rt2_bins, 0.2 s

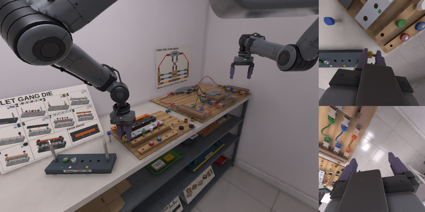R 590 -188 256, 0 0 -100, 0 -100 0, 94. L 155 442 90, 0 0 -100, -13 -99 0, 25. Base. Camera -407 239 490, 91 8 -40, 8 -100 -2

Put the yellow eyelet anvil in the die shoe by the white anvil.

0 128 128 128 128 128 128 0 124 141 129 128 128 153 201 128 128 128
